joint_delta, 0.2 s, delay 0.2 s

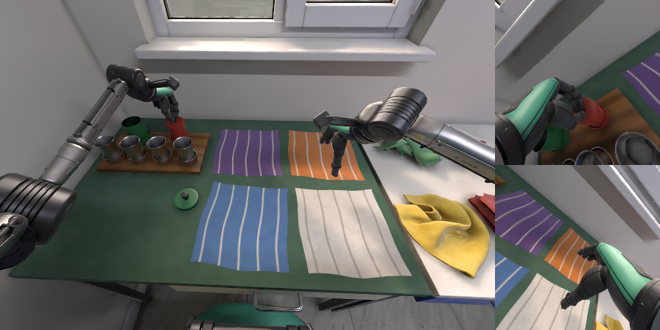R joints 57 60 -53 123 -136 79 -125, 495 -199 943, 0 0 -100, 100 0 0, 96, tips 15 -12 123, 21 106 124, 4 106 125, -13 107 122, -28 104 102. L joints 58 30 -30 65 37 -66 12, 697 292 912, 5 -3 -100, -100 0 -5, 13, tips 16 -33 123, 24 -60 125, 7 -60 124, -10 -43 56, -22 -42 51. Torso joints 259. Base. Camera 130 3 1309, 66 3 -75, 4 -100 0

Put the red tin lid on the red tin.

L500500500499500501500502t500501500i500499500m500499500r500500500l500500500 B500500500
